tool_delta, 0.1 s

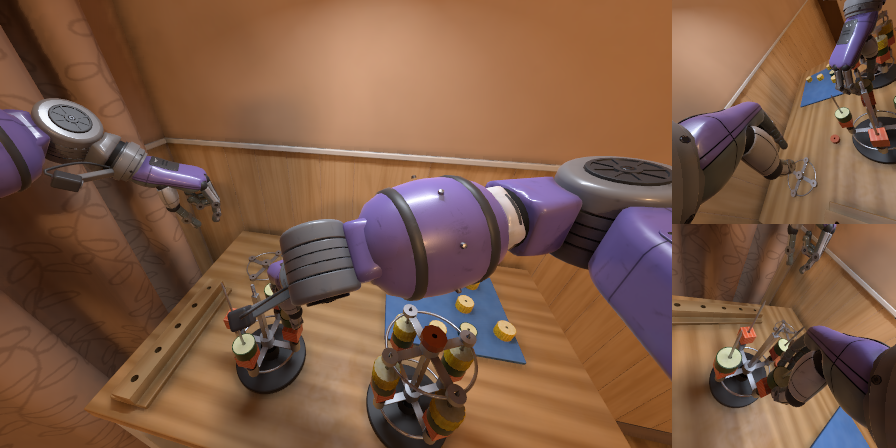R -77 361 259, 0 100 0, -47 0 88, 29, tips 15 25 124, 23 69 125, 6 68 125, -10 43 56. L -261 271 408, 10 99 13, -92 14 -36, 10, tips 15 -29 124, 15 -65 125, 7 -43 74, -10 -40 66. Base. Camera 532, 0 57 82, 100 0 0

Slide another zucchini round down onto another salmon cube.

R500500505500500500485t501509498i500495499m500495498r500500500 L500500500500500500501t500501501i500500500m500500500r500500499 B500500500
